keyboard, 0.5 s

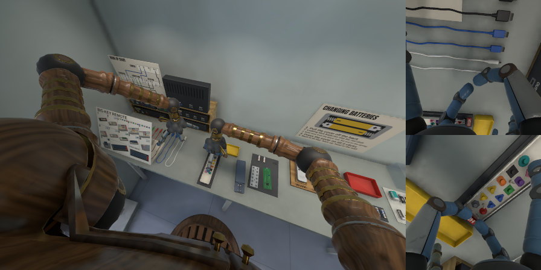R 80 803 468, 0 100 0, -94 1 35, 15, tips 0 -17 163, 131 0 169, -1 18 163, -131 0 169. L -166 761 577, 0 100 -1, -50 1 87, 7, tips 0 13 163, 146 0 158, 0 -13 163, -146 0 158. Base. Head 20 52. Camera 839, 0 79 62, 100 0 0

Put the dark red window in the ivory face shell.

R> a1 f1 x15
